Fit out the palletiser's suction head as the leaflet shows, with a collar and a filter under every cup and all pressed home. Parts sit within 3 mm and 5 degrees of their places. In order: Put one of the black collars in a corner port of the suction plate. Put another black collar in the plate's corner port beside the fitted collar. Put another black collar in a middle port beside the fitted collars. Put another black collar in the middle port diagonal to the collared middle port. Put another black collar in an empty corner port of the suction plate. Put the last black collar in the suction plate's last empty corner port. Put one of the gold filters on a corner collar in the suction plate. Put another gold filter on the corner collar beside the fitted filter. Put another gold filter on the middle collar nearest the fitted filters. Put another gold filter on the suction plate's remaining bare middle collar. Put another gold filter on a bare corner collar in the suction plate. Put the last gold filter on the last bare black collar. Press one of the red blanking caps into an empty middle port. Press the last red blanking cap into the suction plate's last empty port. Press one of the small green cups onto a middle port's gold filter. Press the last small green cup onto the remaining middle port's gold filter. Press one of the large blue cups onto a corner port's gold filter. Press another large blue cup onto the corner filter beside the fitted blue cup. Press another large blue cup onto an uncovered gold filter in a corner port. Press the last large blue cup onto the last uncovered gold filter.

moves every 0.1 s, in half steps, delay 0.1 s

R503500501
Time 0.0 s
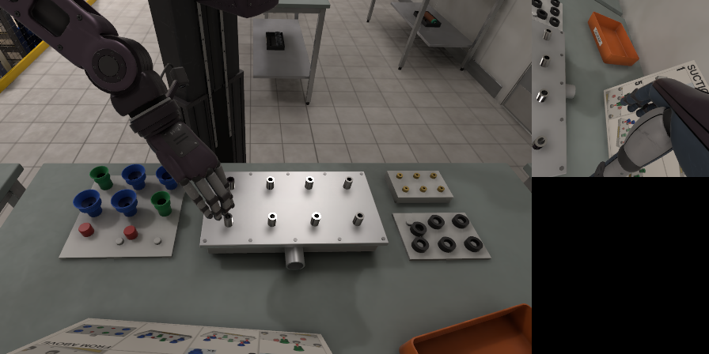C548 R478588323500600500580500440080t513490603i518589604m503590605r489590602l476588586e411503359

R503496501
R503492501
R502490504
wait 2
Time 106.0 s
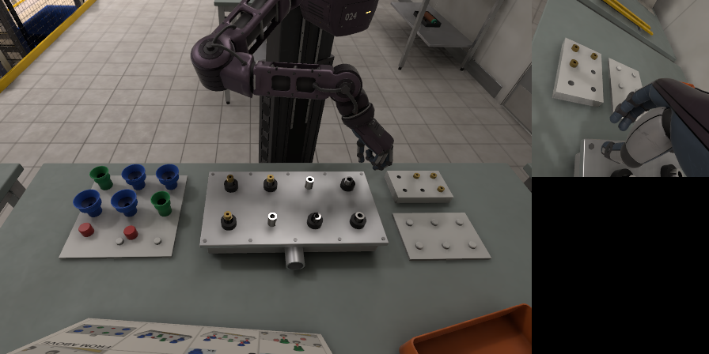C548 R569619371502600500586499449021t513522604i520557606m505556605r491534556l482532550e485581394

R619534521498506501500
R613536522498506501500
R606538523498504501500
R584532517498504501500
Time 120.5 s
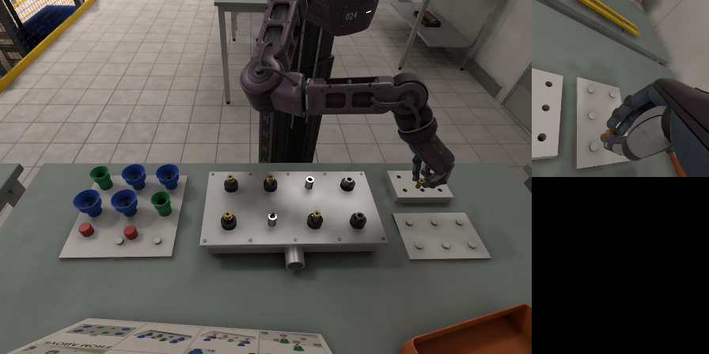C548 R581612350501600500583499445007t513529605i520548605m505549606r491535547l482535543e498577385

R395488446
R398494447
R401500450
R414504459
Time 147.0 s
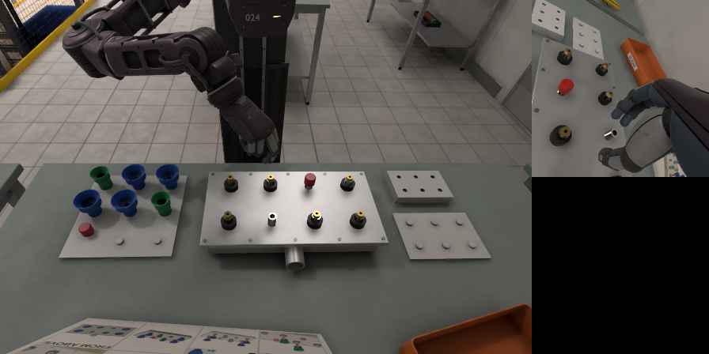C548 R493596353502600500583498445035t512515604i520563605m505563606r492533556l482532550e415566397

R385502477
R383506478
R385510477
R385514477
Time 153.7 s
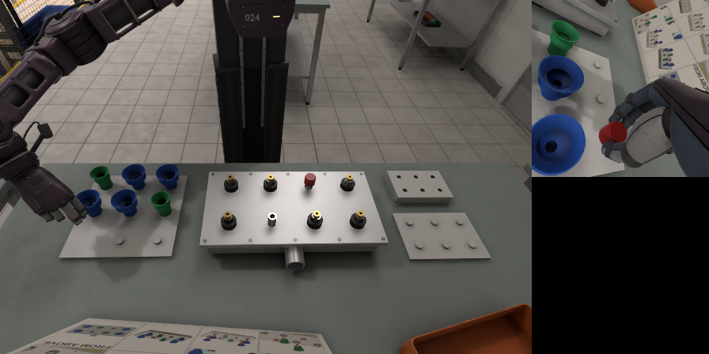C548 R406623336500600500583500445018t513522604i520554605m505553606r492536547l482535543e402567410

R555474502m500497499
R581476501t501506499i500497499m500498499
R603478500t500505499r500499501l500500501
R615478501
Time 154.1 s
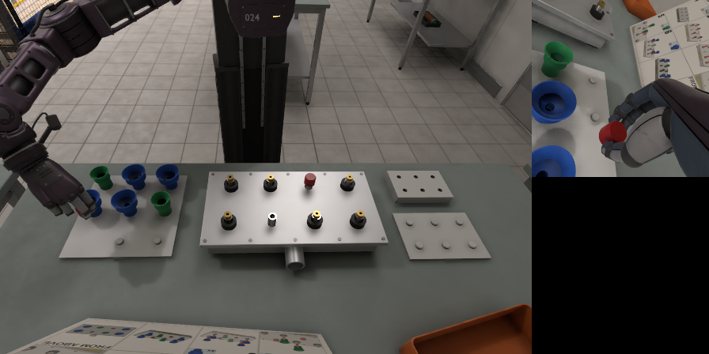C548 R417619336500600500583501445018t513522605i520554606m505553606r492536548l482535544e400565412

R621478501i499497499l501499501
R618480500t501506498
R620482499t501507498i499496499m500497499
R620486499t501508498
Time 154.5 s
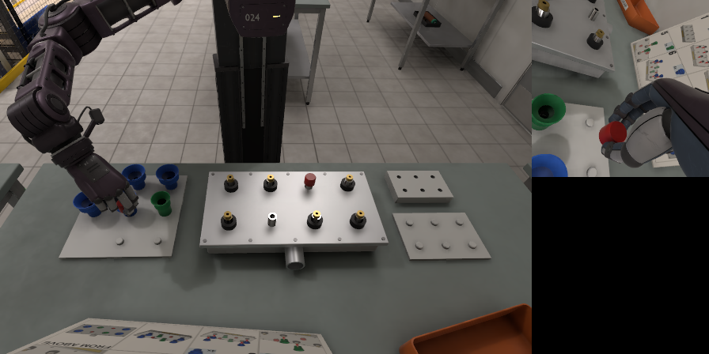C548 R440615336500600500583501445018t513522604i520554605m505553605r492535549l482534545e402566410

R621488501t501511497i499494498m500495498r500501499l500501499e532508468
R621490501t501513497i499493498m500494498r500501498e538508463
R621490501l500501499e544506461
R621492501t501513497i499493498l500501499
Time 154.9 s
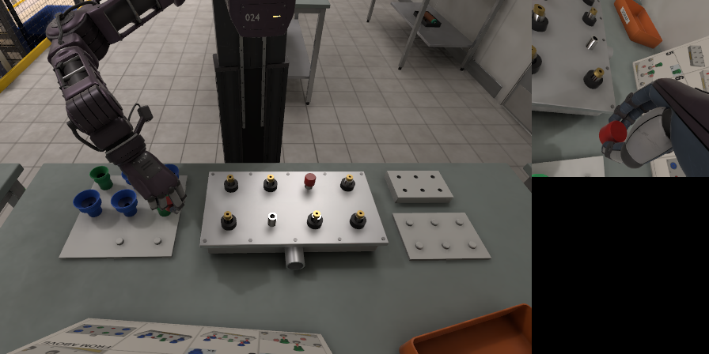C548 R463613336500600500583500445017t513523604i520553605m505553605r492536548l482535544e410568402

R621496501
R618500500t501511497
R618504500t501510497i499494498m499495498
R614508500t501509498
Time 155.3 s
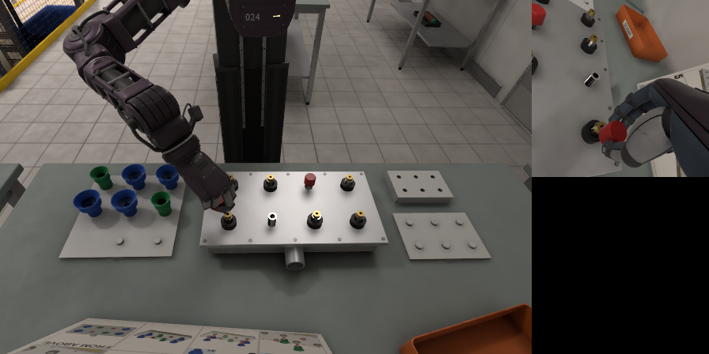C548 R486613335500600501583500445017t513523604i520554605m505553605r492536547l482535543e422571394

R606512501i499495499m500496499
R584512502
R560510502t501510498
R531504501
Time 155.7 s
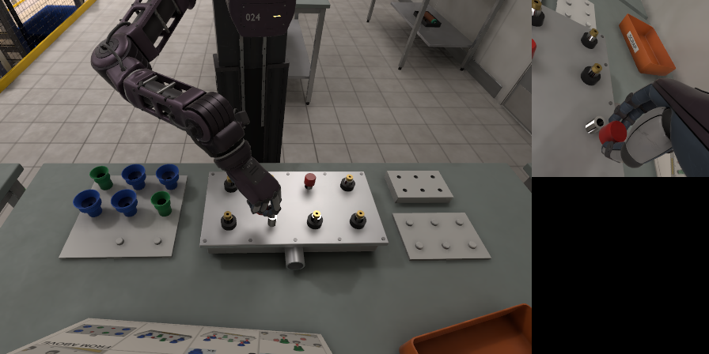C548 R504615335500600501583501445018t513523604i520554606m505553606r492536547l482536543e434573389

Rt501508498
Rt501506499i500496499m500497499l500499500
R502500504t501504499m500498499r500499501l500499501
Rt500504499i500497499r500499502l501499502
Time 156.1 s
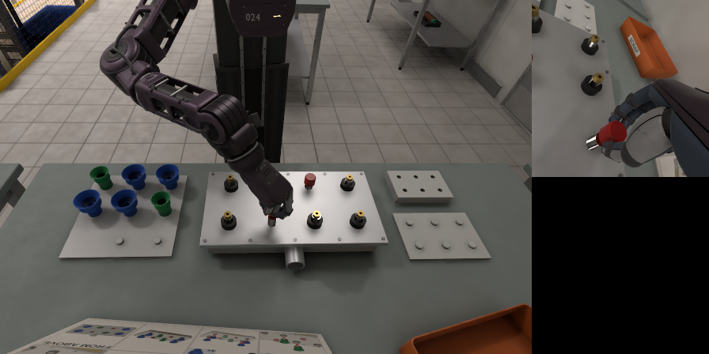C548 R507615335500600500583500445018t513523605i520554606m505553606r492536548l482535543e436574389

R503502501t500503499i499498499m500499499r500499503l501499503
R504506498r500499503
R504512498t501507498i499497499m500498499
R503518501t501511498i499495499m500496499r500500499
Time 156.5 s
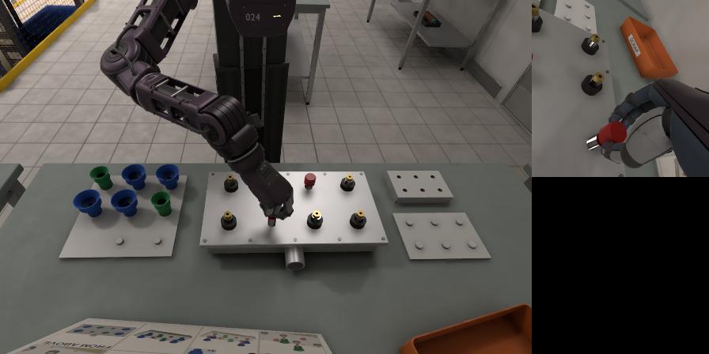C548 R507616335500600500583500445019t513522604i520554605m505553605r492534551l482534546e436574389

R501518502t501514496i499493498m499494498l500500498
R502518504i499492498r500500498
R502516504t501512497r500500498
R501516502t501511497m500494498l500501499
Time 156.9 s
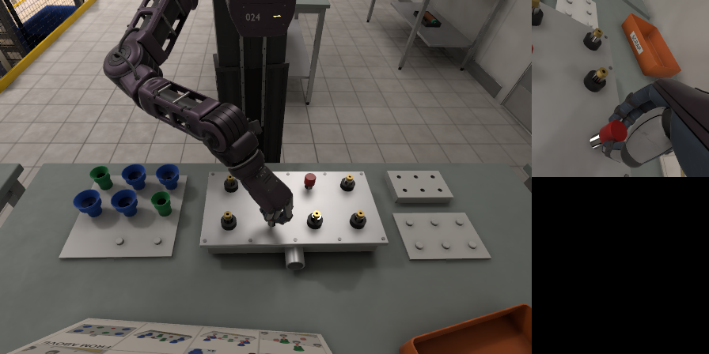C548 R507620335500600500583500445017t513524604i520554605m505553605r492534549l482534545e437576390

R503514501i499493498m500495498r500501498l500501499
Rt501510497i499494498l500501499
Rt501509498m500497499
Ri499495499r499501499
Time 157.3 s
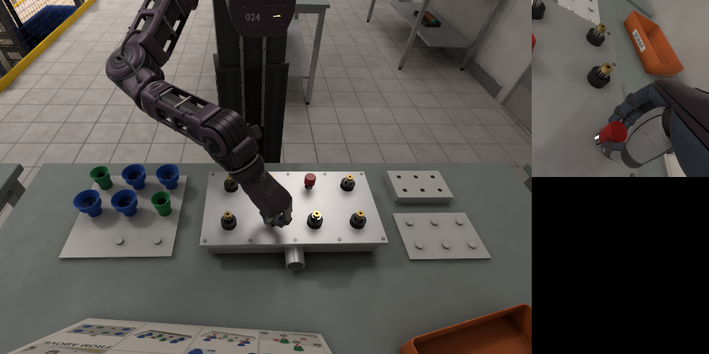C548 R507622335500600500583500445017t513522604i520553605m505552605r492535547l482535543e437577390

Rt501512497m500497499
R501502502t502516496i499493498m500495498r500501500
R501506502t503526491i498488496m500490496r500500501
R501512502t504531487i498484494m500487494
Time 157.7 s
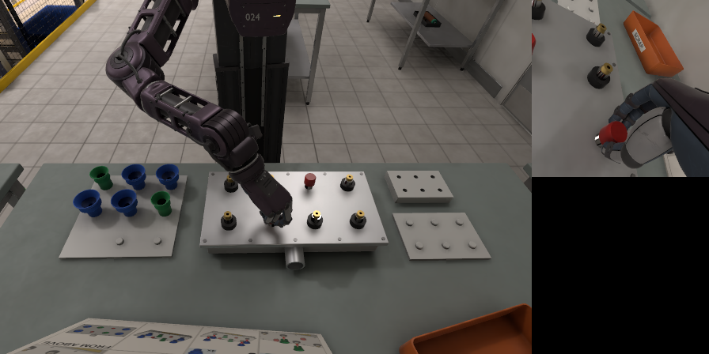C548 R507622335500600500583500445017t513523604i520553605m505552605r492536547l482535543e437577390

R503516501
R503518501r500500499
R503518503t503528488i497486495m499488495
Rt503526490i497487496m499490496
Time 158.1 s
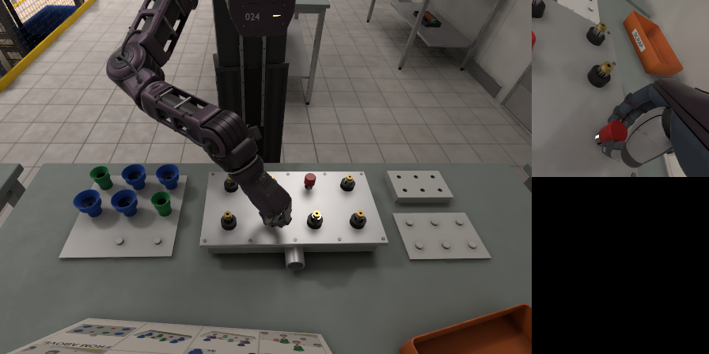C548 R507623335501600500583499445015t512524604i521552605m506551605r492536547l482535543e437577390

Rt503523492i498489496m499491497
R503516501t503522492m500492497
R503508501t503520494i498491497m500493498
R503500501t503519494m500494498
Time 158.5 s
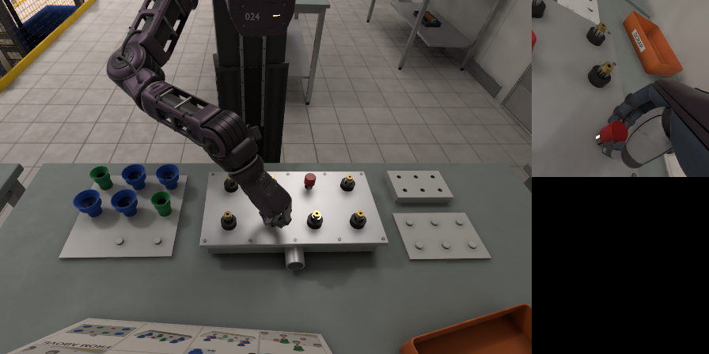C548 R507623335501600500583499445016t512523604i521552605m505551605r492536547l482535543e437577390

R501494502
R501490502e494490496
R503490503t502520494e496488495
hold
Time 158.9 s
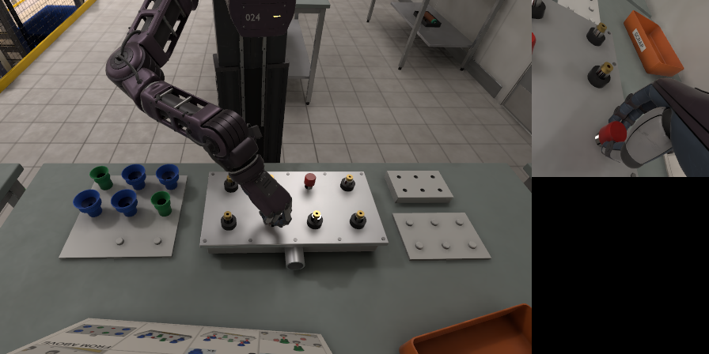C548 R507622335500600501583500445017t513523604i520552605m505551605r492536547l482535543e437576389

hold
hold
R503494501t501514496i499493498m500495498
R503496501t500505499i500498499m500498499
Rt500499500i500501500m500501500
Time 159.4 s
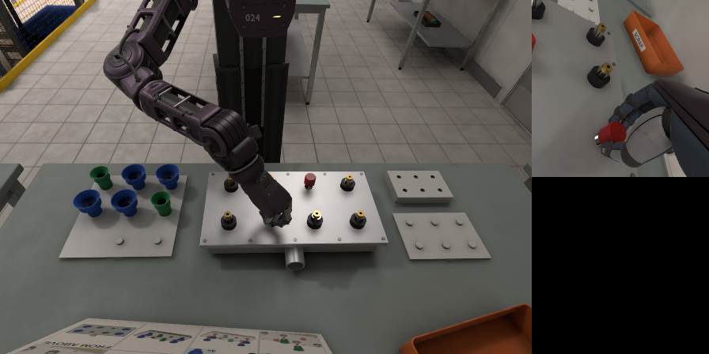C548 R507622335500600500583500445018t513522605i520553605m506552606r492536547l482535543e437576389

Rt500497500i500503500m500503500
R502498504t500496500i500505500m500505500
Rt500494500i500508500m500510500r500500503l500500501
Rm500508500r500499503l500498505
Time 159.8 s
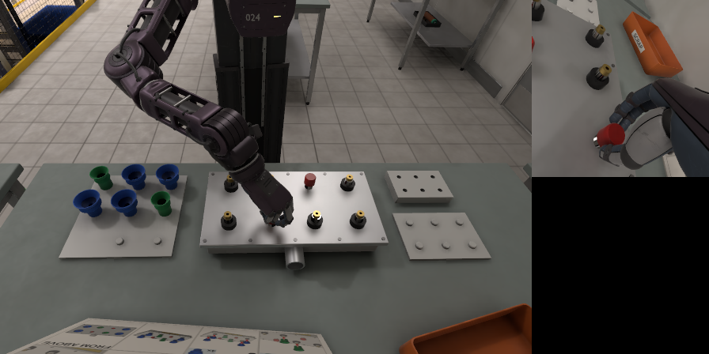C548 R507622335500600500583500445028t513517605i520558605m506558606r492536548l482535543e437575389

Rt500499500m500504500r500498506l500499503
Rt500502500i500501500r500500503
R501496502r500500503l500500501
R501480502r500500502
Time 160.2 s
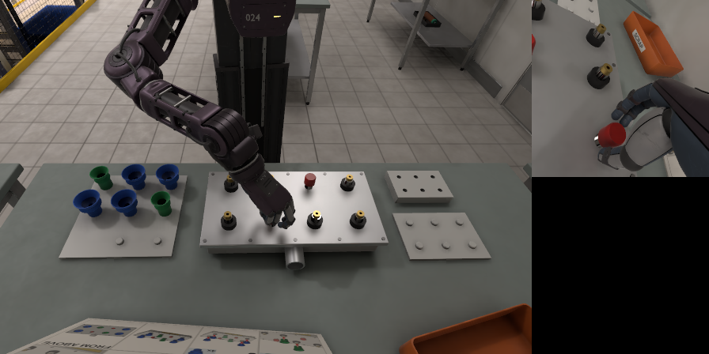C548 R507622335500600500583500445033t513516605i520562605m506562606r492535553l481534547e437575389

R499462503t500496500i500505500m500505500
R484452507498500501500t500490500i500510500m500510500r500500502l501500501
R464454512r500500501l501500501
R431466518496500500500l500500501
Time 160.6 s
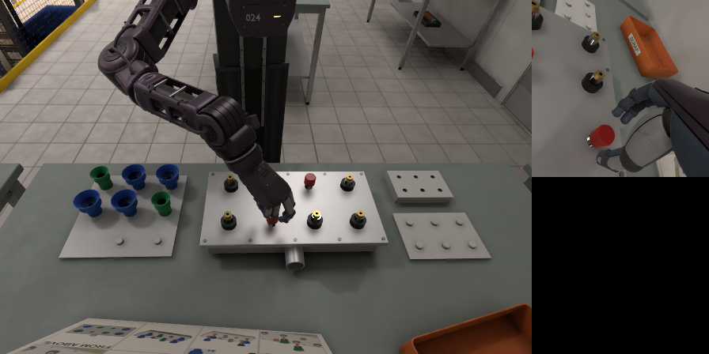C548 R504614335500600499583500445048t513509605i520570606m506570606r492534555l482533548e432572390

R406480524496500500500l500500501
R387496531494500501500l500500501
R383504532494500501500
R383512532494500501500
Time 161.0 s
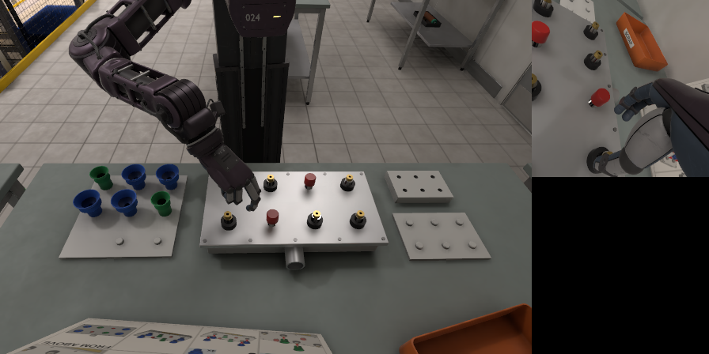C548 R484612340500600495583497445052t513507605i520572605m506571606r492534555l482533549e415570399

R385516532496500500500
R387522531496500500500
R389528530494500501500
R392534528494500501500
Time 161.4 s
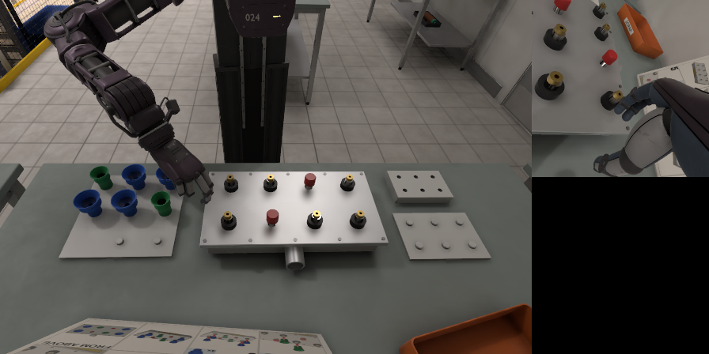C548 R461616346500600491583495445052t513507605i520572605m506571606r492534555l482533549e400567413

R402536526496500500500
R426534520
R449530514498500501500
R475520507
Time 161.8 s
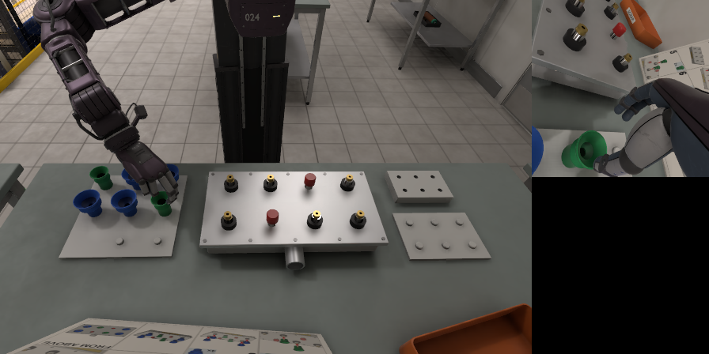C548 R445623350500599489583493445052t513507605i520572605m506571606r492534555l482533549e394564421

hold
hold
hold
R506506508
R510516513
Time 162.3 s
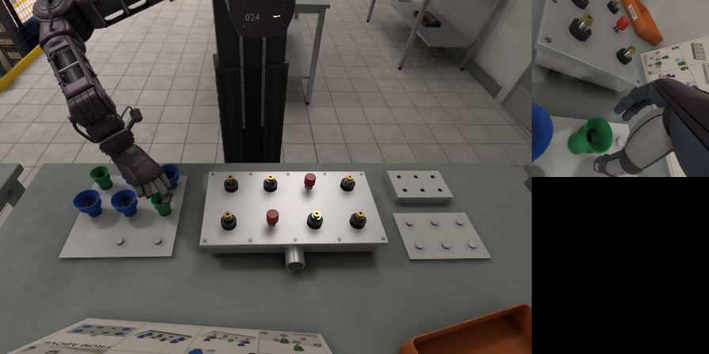C548 R444624350500599488583493445052t513507605i520572605m506571606r492534555l482533549e393564422

R508526512
R505530506
R503528503
R503524503
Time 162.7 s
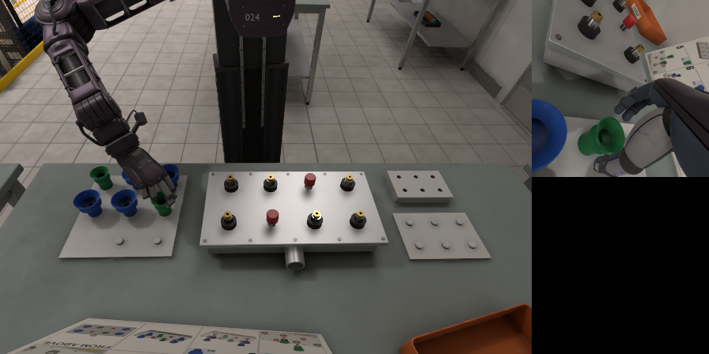C548 R445629352500599488583494445052t513507605i520572605m506571606r492534555l482533549e394566422

R503516503
hold
hold
Rt500504500i500495500m500494500l500499501
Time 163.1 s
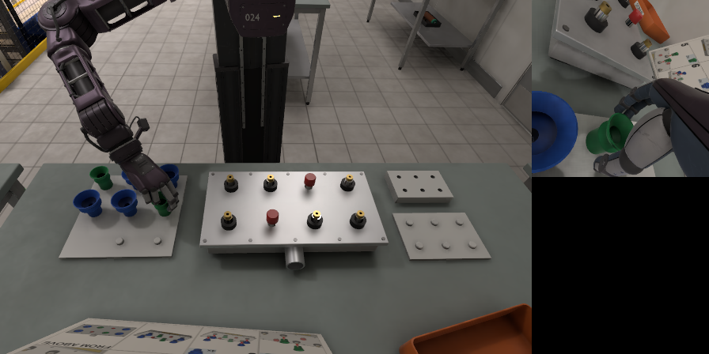C548 R445632352500599488583494445052t513507605i520572605m506571606r492534555l482533549e394567422

Rt500510500i500488500m500488500
Rt500510500i500488500m500488500
Rt500510500i500495500m500494500
Rt500504500i500495500m500496500
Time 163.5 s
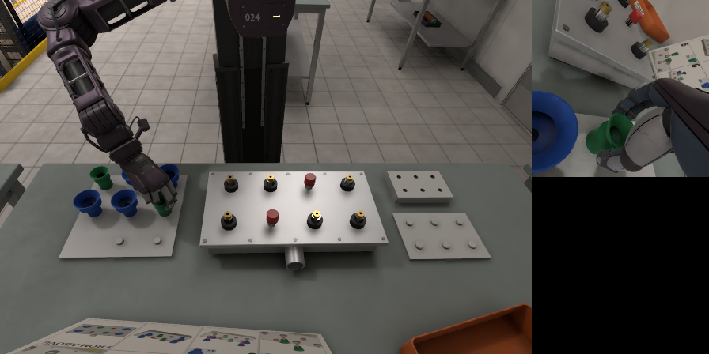C548 R445632352500599488583494445032t513516605i520560606m506560606r492534555l482532550e394567422

Rt500505500i500497500
Rt500504499i500496500m500496499
Rt500510497i499495498m500494497r500500498l501501498
Rt501511496i499495498m499493497
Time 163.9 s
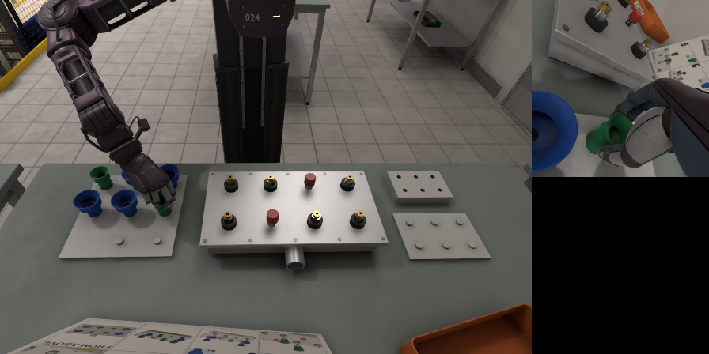C548 R445632352500599488583494445026t513519605i520558606m506559606r492534555l482532550e394567422

Rt501509498i499497499m499495498r500500498
Rt501511497i500496499m500493498r500500498l501500498
Rt501512498i500495499r500500498
Rt500512497i500494498m500491497r500500498l500500498
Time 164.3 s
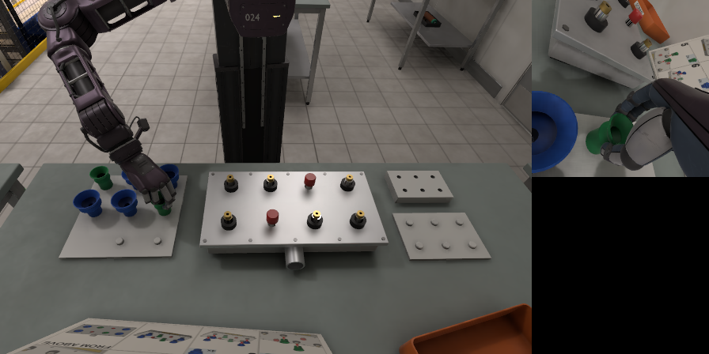C548 R445632352500599488583494445023t513521604i520556605m505558605r492534552l483533547e394567422

Rt500512497i499494499r500500498l500500498
R503492501i499494499m499490497r500500498
R503478501r500500498l500500498e496484500
R513460499
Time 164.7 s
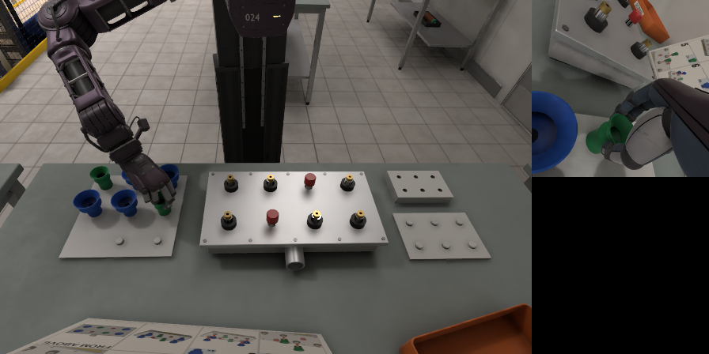C548 R445631352500599488583493445021t513522604i520555605m505557605r492534550l482533545e394566422

R529444496t501509498i500496499m500494498r500501498
R554436493t500507498i500497499m500495498l500501499
R579432487t500506499i500498500m500496499
R599438482t500504500i500499500r499501499
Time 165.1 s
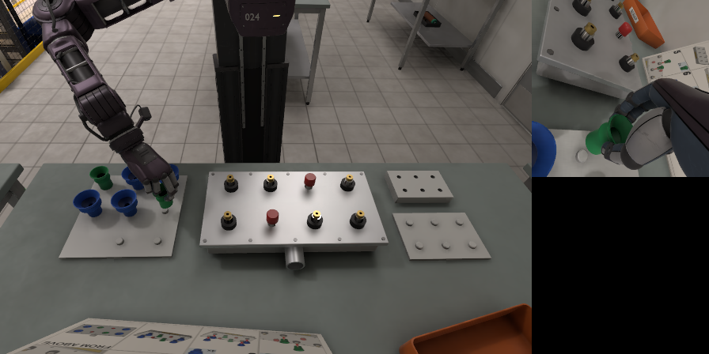C548 R452621351500599488583494445021t513522604i520555605m505556605r492535548l482534544e395564418

R607446481m500497499r499501500
R612456481t500503500i500499500r500500501l500500501
R612462481t500502499i500501500m500498499r500500502
R616468481t500501499r500499502l500500502
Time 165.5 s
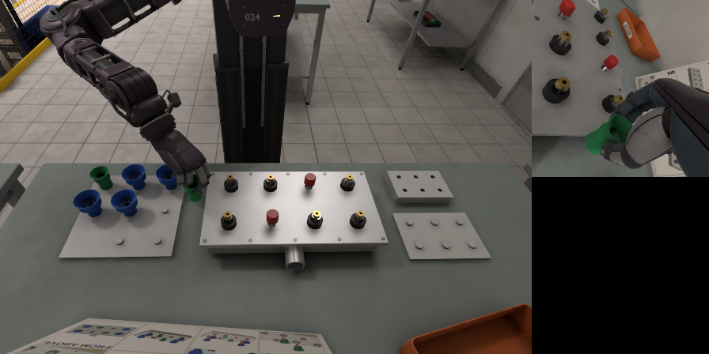C548 R472611347500599489583494445022t513521605i520555605m505556605r492535548l482534544e406568407

R616474481t500501500m500499500r500499503l501499502e576512435
R618480480l501499502
R616482481t500506499i499498499m500497499
R619488482r500501499l500501500
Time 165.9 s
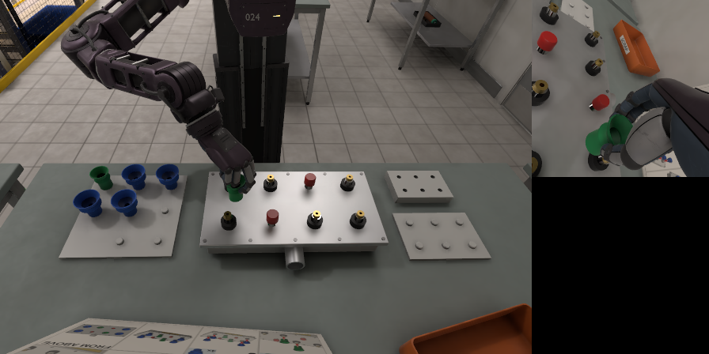C548 R494606342500599489583494445023t513520604i520556605m505557606r492534551l482533546e422571394

R621492481t500505499i500498500m500496499l500501499
R616500481t500504500
R611508483t500505500i500497500m500495499
R595512486t500504499m500496498
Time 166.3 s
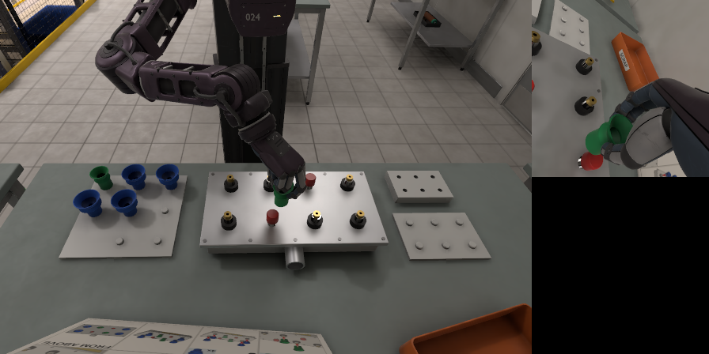C548 R517606338500599489583494445023t513521605i520555605m505556606r492535550l482534546e442572387

R572514490t500503499i500499500m500497499
R543510494t500502499r500499501l500499501
hold
R505500502t500502500m500498499r500499502l500499502
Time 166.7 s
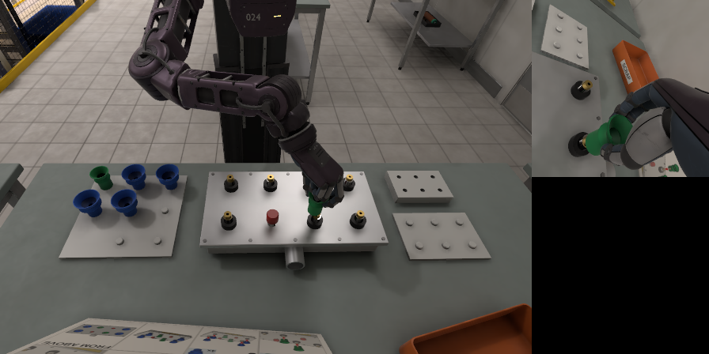C548 R529608336500599489583494445023t512520604i520555605m505556606r492535551l482534546e452573385

R501500502
Rr500500502
Rt501502500i499500500l501500501
R503500503
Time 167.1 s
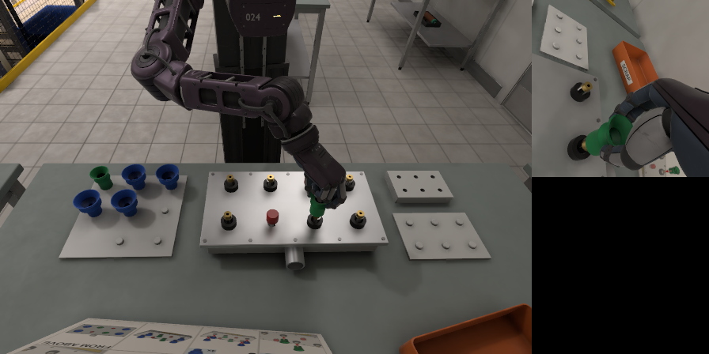C548 R529608336500599489583494445025t512518605i520555605m505557606r492534553l482533548e452573385

R505504502r500500501
R505510502t500503500i500499500l500500501
R504514500t500504499
R503518501
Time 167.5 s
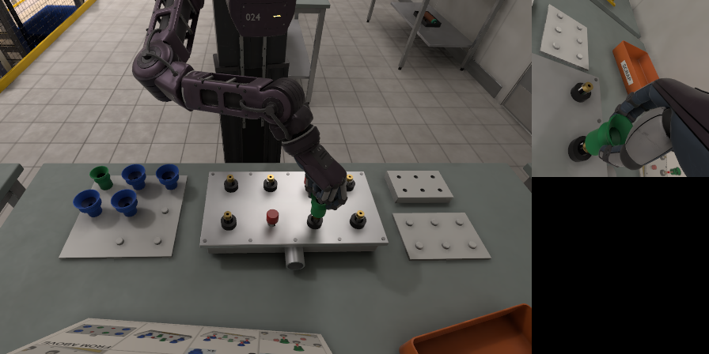C548 R530610336500599489583494445026t513518605i520556606m505557606r492534554l482533549e452574385

R502518504r500500499l500500499
R502518504t500505499i500498499
R500522504t501510499i500496499m500494499r500500498l500501498
R501522502t501511499m500493498r500500498l501500498
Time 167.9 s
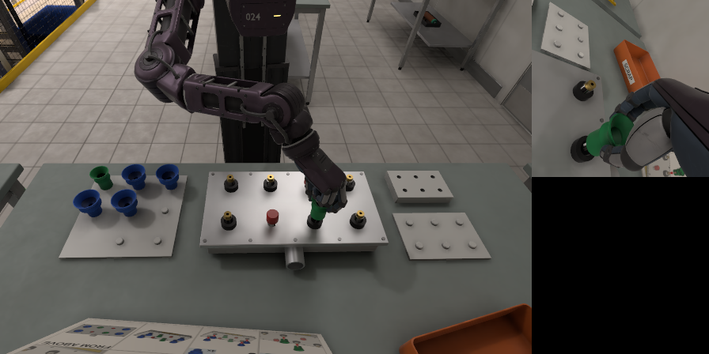C548 R530611336501599488583493445026t512519604i520556605m505558606r492534553l482533548e453575386

R500522500501500502500t502509499m500493498r500500498l500501498
R500522500r500501498
hold
hold
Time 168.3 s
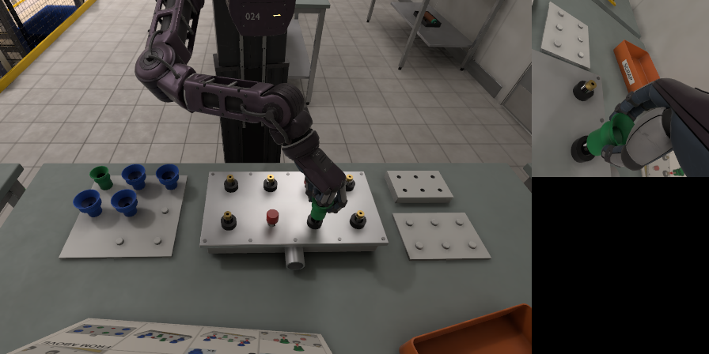C548 R530611336500599487583493445025t511520604i520557605m505559606r492535550l482534546e453575386

R500510500
R500498500
R500488500
R501480502
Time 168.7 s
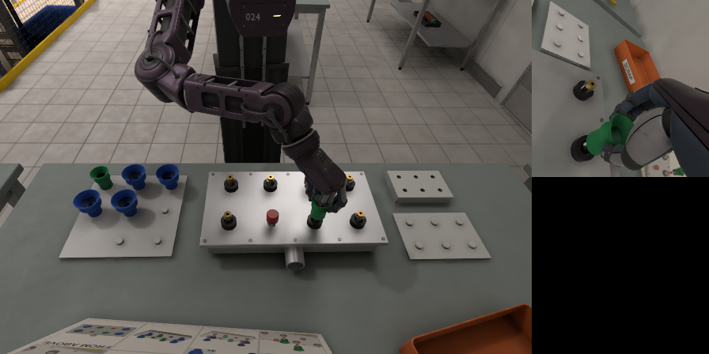C548 R530611336500599488583494445025t513519604i520556605m505558606r492535550l482534546e452574385

R502480504t500510498i499496499r500500499l500500499
Rt499509498r500500498
Rt499508498i499497499m500495498
Rt500507499i500498500
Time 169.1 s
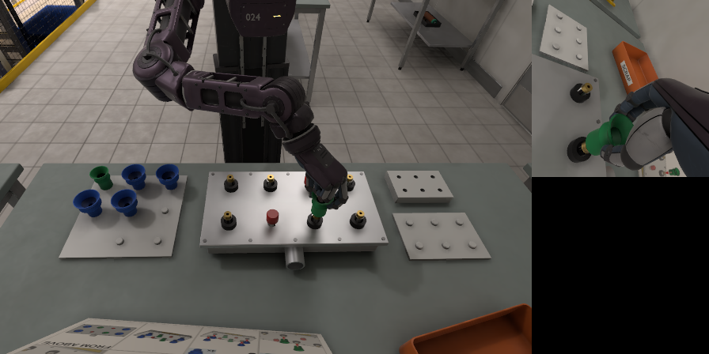C548 R530608336500599488583494445025t512519604i520556605m505558606r492535549l482534545e452573385

Rt501506499r500500501
Rt501508499
Rt500507499
R501500502t500506499m500496499
Rt500505499i499498499r500500501l501500501
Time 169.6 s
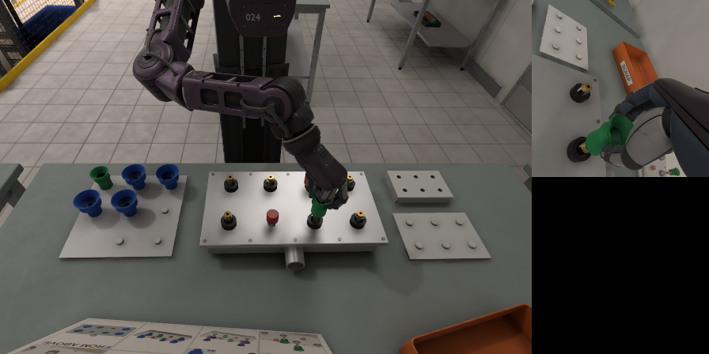C548 R530608336500599488583494445025t512519604i520556606m506558606r492535550l482534545e452573385

Rt500504499i499499499
Rm500497499r500499502l501499502
Rt500505499m500496499
Rt500510498i500496499m499494498
R502500504t501515497i500494499m499492497r500501498l500501499
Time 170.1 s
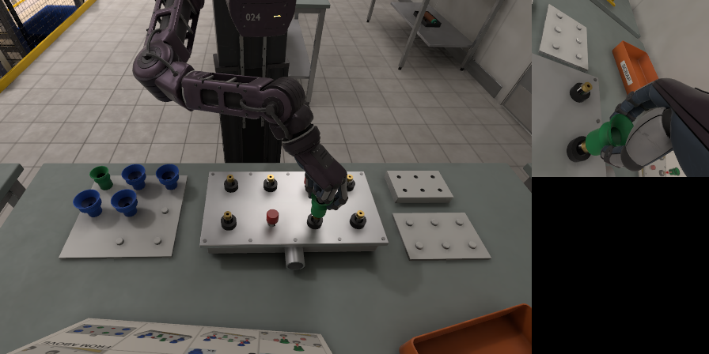C548 R530609336500599488583494445026t512519604i520556605m506558606r492534552l483533547e452573385

R500502504r500500498l500500498
R500506504t501513497r500500498l500500498e495496498
R500510504t501511498i499496499r500500498l500500498
R501514502t501509498i499497499m500493497
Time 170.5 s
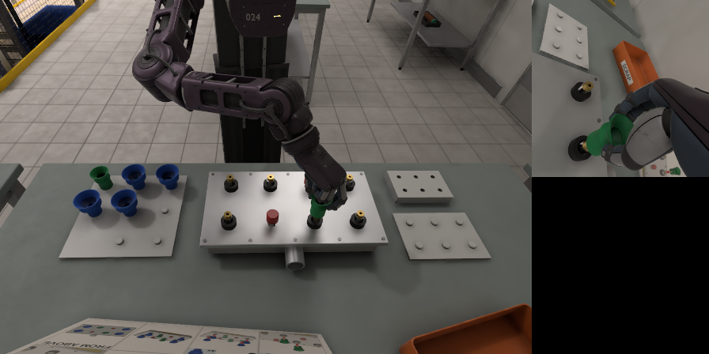C548 R530609336500599488583494445024t511520604i520555605m505558606r492534550l482533545e451573385

R501518502t500507499i499498500m500494498l500501499
R503518503t500506499r499501500l500501500
R502520504t501507499
R502522504l500500501
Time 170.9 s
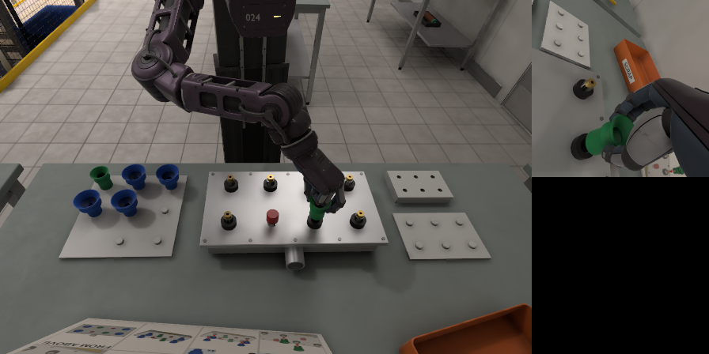C548 R530611336500599488583493445025t510519604i520556605m505558606r492535548l482534544e452575386

R503512501t502506499i500499499m500495498r500500501
Rt501505499l500499501
Rt500504500i500499500m500496499r500499502l501499502
Rt500507499i500498500m500495498
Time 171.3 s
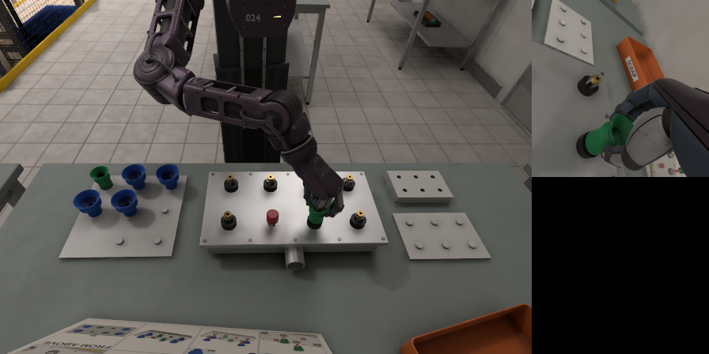C548 R530614336500599488583494445025t511519604i520556605m505558606r491535550l482534545e452575386

Rt501512497i500496499m500493497r501500500l500501500
R503506501t501510498m500493498r500501498l500501498
R501512502t501507499i500498500m500494498
R502518504
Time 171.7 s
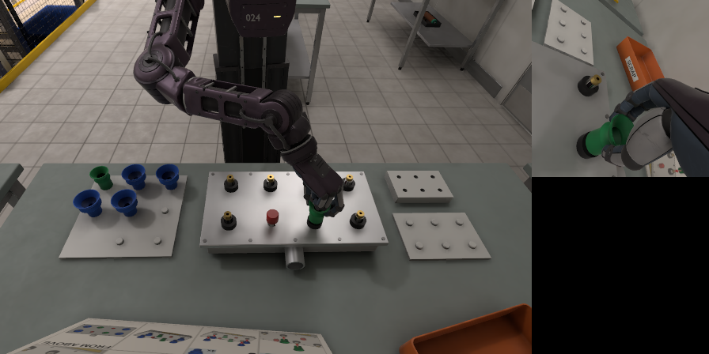C548 R530615336500599488583494445024t511520604i520556605m505558606r492535549l482534545e452576386

R501520502
R500524500t501506499m500495498r500500501l500500501
R500528500t501505500i499499500
R500530500t501505499m500496499r500499502l500499502
